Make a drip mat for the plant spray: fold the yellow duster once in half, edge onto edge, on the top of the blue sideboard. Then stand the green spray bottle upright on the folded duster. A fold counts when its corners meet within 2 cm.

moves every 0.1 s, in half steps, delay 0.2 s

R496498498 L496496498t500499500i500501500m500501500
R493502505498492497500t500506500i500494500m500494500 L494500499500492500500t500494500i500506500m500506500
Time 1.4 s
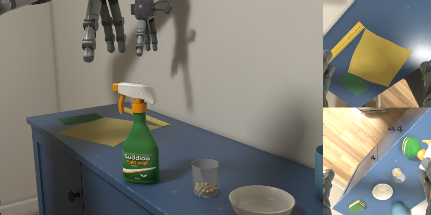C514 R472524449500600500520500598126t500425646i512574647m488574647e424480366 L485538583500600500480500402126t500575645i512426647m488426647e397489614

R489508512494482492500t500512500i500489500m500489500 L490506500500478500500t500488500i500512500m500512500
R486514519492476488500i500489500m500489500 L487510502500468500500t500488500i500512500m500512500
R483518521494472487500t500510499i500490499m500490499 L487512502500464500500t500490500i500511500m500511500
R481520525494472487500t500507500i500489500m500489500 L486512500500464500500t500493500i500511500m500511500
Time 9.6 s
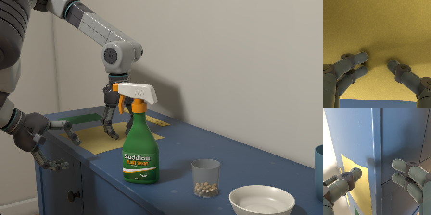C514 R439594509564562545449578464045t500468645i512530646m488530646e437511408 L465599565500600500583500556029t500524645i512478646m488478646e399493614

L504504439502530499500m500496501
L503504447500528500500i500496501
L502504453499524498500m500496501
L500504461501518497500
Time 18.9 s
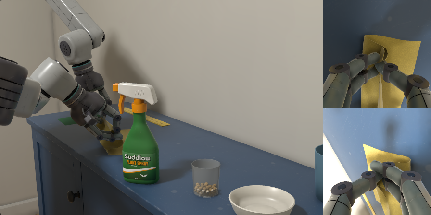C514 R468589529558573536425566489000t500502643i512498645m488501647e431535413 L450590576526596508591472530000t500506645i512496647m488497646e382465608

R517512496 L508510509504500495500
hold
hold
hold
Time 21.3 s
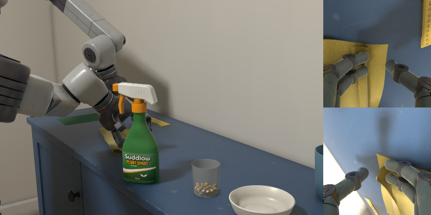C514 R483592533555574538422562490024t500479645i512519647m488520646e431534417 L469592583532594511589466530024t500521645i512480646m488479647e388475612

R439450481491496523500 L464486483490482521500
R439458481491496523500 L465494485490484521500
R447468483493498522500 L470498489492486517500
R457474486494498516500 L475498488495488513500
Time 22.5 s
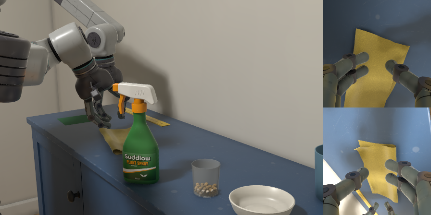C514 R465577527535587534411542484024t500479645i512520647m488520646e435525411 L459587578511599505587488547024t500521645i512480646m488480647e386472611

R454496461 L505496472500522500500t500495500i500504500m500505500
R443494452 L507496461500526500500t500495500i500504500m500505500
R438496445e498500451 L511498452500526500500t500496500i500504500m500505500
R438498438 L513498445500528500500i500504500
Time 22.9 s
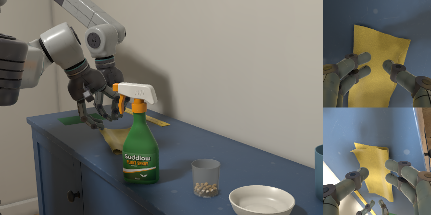C514 R460577522535587534411542484024t500479645i512520647m488520646e435526406 L460587575511599505591488539016t500516645i512483646m488484647e388473611

R448500434 L516498438500526500500t500494498i500505499m500505498
R455502427 L517498430500526500500t500499500i500501500m500501500
R469506422 L518496427500526500500i500501500
R478510418 L520496426502526499500t500502501
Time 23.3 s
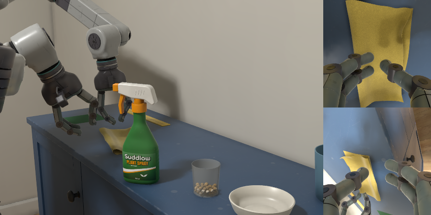C514 R447577510535587534411542484024t500479645i512520647m488520646e433526393 L463587564512599502597488520007t500512645i512488646m488489646e393481613

R486510415 L517500430502526499500
R492512411 L515502437500526500500
R496512416 L511508452499522498500
R496512416 L507518464499516498500
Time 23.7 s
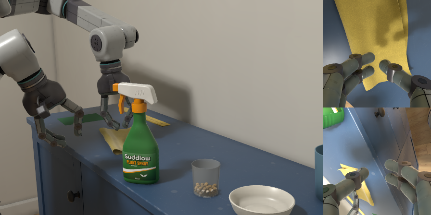C514 R443578495535587534411542484024t500479645i512520647m488520646e429527376 L467587550512599501599488503006t500512645i512489646m488489647e401499614

R494512424 L505520475500508500500
R496510435 L503520483
R498508448 L500518490
R498504458 L499520496
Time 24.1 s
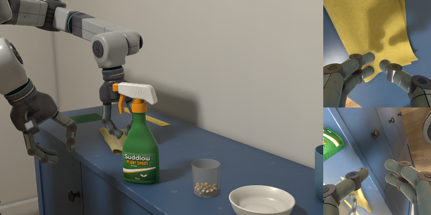C514 R442582474535587534411542484024t500479645i512520647m488520646e420526358 L470591540512599498599488488006t500512645i512489646m488489647e405512612

R497502471 L499520498
L497516499
L497512499
L497510499
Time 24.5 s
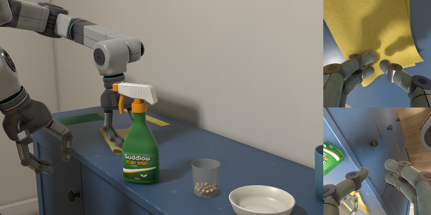C514 R442583465535587534411542484024t500479645i512520647m488520646e413525350 L471596539512599498599488488006t500512645i512489646m488489647e406516611

L499506498
hold
hold
R499498498 L502500499501500502500t500505500i500495501m500495501
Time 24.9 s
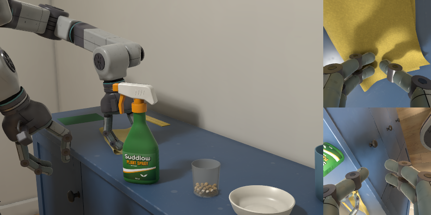C514 R442583465535587534411542484024t500479645i512520647m488520646e413525350 L470598539512599498599488488006t500512645i512489646m488489646e407517611

L503500498501500504500t500510500i500488501m500487500
L506500498501500504500t500515500i500480500m500479500
L506502498501500504500t500517500i500473499m500472499
L503502498501500504500t500518500i500468499m500468499
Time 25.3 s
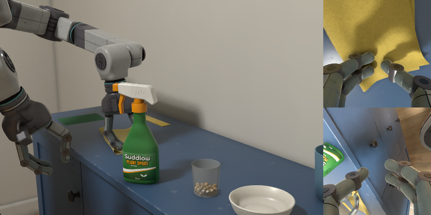C514 R442584465535587534411542484024t500479645i512520647m488520646e413525350 L471598539511599499599489488012t500516645i512487646m488487646e407519610

L503502498501500504500t500519500i500465497m500465497
L503502498t500516500i500467497m500468497
L503502498501500502500i500475497m500476497
L503502498
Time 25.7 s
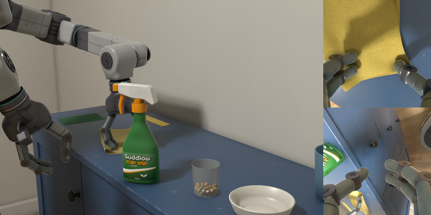C514 R442584465535587534411542484024t500479645i512520647m488520646e413525350 L473598538507600499599493488061t500536646i512458645m488457645e409522609

L504500499500500500500i500495500m500497500
L504498499500500500500i500502502m500504502
L503498498500500500500i500507503m500509503
L505498497500500500500i500511504m500512504
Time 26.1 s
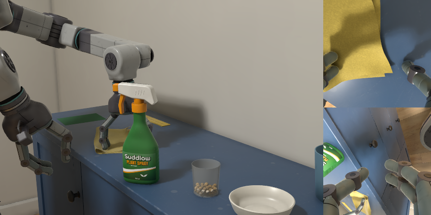C514 R442584465535587534411542484024t500479645i512520647m488520646e413525350 L474599538506600499599494488094t500546646i512436642m488435642e410524608

L508498497500500500500i500514504m500514504
L506500498i500515503m500514503
L506500498i500514502m500514502
L506502498i500513501m500513501
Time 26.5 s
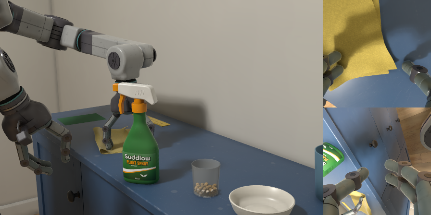C514 R442583465535587534411542484024t500479645i512520647m488520646e413525350 L475598538504600499599496488087t500547646i512441645m488443645e411526607

L506502498500500500500t500504500i500506501m500507501
L506502498t500489500i500513500m500513500
L506502498t500474496i500522498m500521498
L506502498t500469494i500525496m500524496
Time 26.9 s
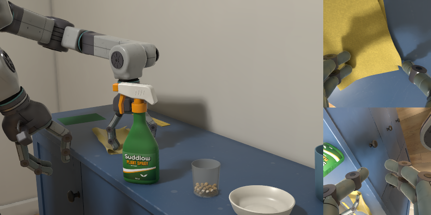C514 R442584465535587534411542484024t500479645i512520647m488520646e413525350 L477598538503600499599497488077t500548646i512453647m488455647e412527606

L506502498t500477494i500522496m500521496
L505500497t500489498i500514498m500514498
L505496497500500500500t500498502i500507501m500507501
L503498498501500504500t500503503i500502502m500502502
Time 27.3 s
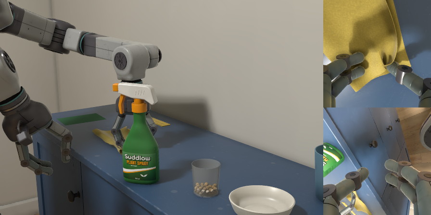C514 R442584465535587534411542484024t500479645i512520647m488520646e413525350 L478599538503600499599497488026t500520641i512476644m488477644e413529606

L502500499501500509500
hold
Lt500502501i500500501m500499501
Lt500503501i500499501
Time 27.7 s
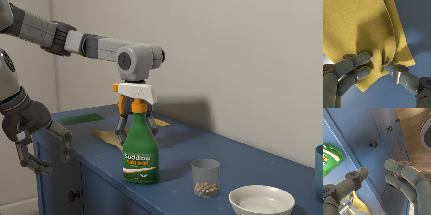C514 R442583465535587534411542484024t500479645i512520647m488520646e413525350 L479599537499600500599501488019t500519643i512482645m488483644e414531604

Lt500504502
Lm500498501
Li500498501
hold
L496500501
L496488501
L497472499m500499501
L499454498t500503501i500495501m500494501
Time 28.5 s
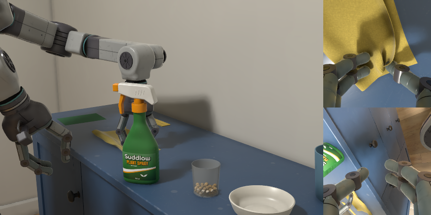C514 R442584465535587534411542484024t500479645i512520647m488520646e413525350 L479599537499600500599501488022t500521644i512481646m488482645e414531604

L496446498t500508501i500490501m500489501
L496450498t500513500i500485500m500484500
L497458499t500517500i500482500m500482500
L497474499t500518500i500481500m500481500
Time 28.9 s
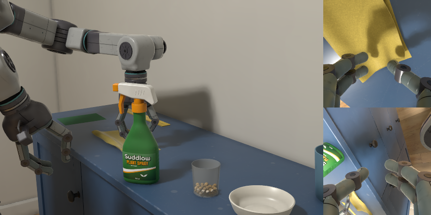C514 R442583465535587534411542484024t500479645i512520647m488520646e413525350 L479591537499600500599501488031t500525646i512477647m488477647e415528605

Lm500487500
L499496498
hold
L497498499501500502500
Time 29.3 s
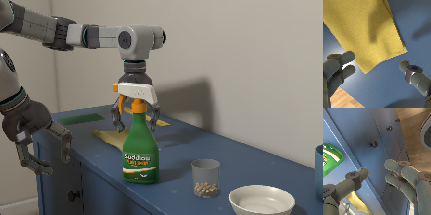C514 R442584465535587534411542484024t500479645i512520647m488520646e413525350 L479586537499600500599501488070t500544646i512457647m488457647e415527605

L495506503502500506500
L495514506502500511500
L494518509502500513500
L494520509502500513500
